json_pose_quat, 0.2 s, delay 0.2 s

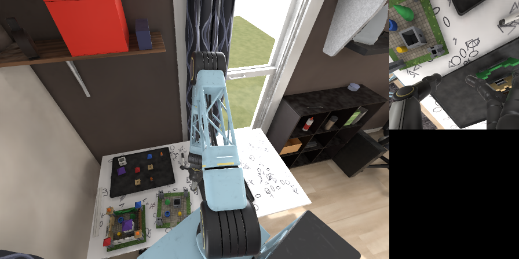R 416 -187 125, -1 0 -100, 56 -83 -1, 55, tips 0 -41 176, 30 124 157, 0 37 178, -30 125 157. Base. Camera 4 153 1164, 55 -43 -72, -62 -79 0
{"arm": {"position": [0.416, -0.187, 0.125], "rotation": [0.002, -0.957, -0.290, 0.003], "gripper": 0.055, "thumb": [0.000, -0.041, 0.176], "index": [0.030, 0.124, 0.157], "middle": [0.000, 0.037, 0.178], "ring": [-0.030, 0.125, 0.157]}, "base": [0.000, 0.000, 0.000]}

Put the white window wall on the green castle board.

{"arm": {"position": [0.413, -0.255, 0.123], "rotation": [0.000, -0.988, -0.155, 0.001], "gripper": 0.043, "thumb": [0.000, -0.034, 0.176], "index": [0.030, 0.125, 0.157], "middle": [0.000, 0.031, 0.178], "ring": [-0.030, 0.124, 0.157]}}
